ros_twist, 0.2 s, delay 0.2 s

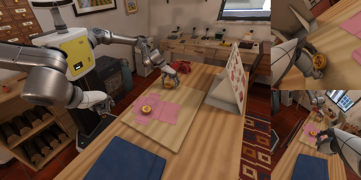R 538 -333 217, 0 0 -100, 34 94 0, 0, tips 27 86 102, 31 118 131, 5 44 71, -11 41 63. L 689 209 34, 0 0 -100, -100 0 0, 77, tips 11 -4 134, 26 -98 136, 7 -98 135, -11 -43 71. Base. Camera 824 -561 581, -38 70 -61, 90 42 -8

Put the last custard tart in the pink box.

right_twist: {linear: {x: 0.000, y: 0.000, z: 0.000}, angular: {x: 0.00, y: 0.00, z: 0.00}}
right_gripper: {position: 0.000}
right_thumb: {thumb_x: 0.000, thumb_y: 0.000, thumb_z: 0.000}
right_index: {index_x: 0.000, index_y: 0.000, index_z: 0.000}
right_middle: {middle_x: 0.000, middle_y: 0.000, middle_z: 0.000}
right_ring: {ring_x: 0.000, ring_y: 0.000, ring_z: 0.000}
left_twist: {linear: {x: 0.000, y: 0.000, z: 0.000}, angular: {x: 0.00, y: 0.00, z: 0.00}}
left_gripper: {position: 0.068}
left_thumb: {thumb_x: 0.004, thumb_y: -0.025, thumb_z: 0.000}
left_index: {index_x: 0.000, index_y: 0.031, index_z: 0.000}
left_middle: {middle_x: 0.000, middle_y: 0.029, middle_z: 0.000}
left_ring: {ring_x: 0.000, ring_y: 0.000, ring_z: 0.000}
cmd_vel: {linear: {x: 0.000, y: 0.000}, angular: {z: 0.00}}
